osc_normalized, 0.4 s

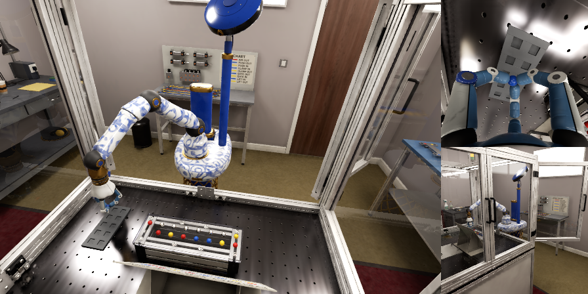R 524 -298 926, 0 -1 -100, 24 97 -1, 12, tips 0 -18 132, 11 6 131, -11 7 132. Base. Camera 1169 209 1682, -85 -5 -52, -9 100 5

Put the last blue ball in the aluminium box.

[0.266, 0.511, 0.268, 0.000, 0.000, 0.000, 1.00, 0.000, 0.000, 0.000, 0.000, 0.000, 0.000, 0.000, 0.000, 0.000, 0.000, 0.000, 0.000]
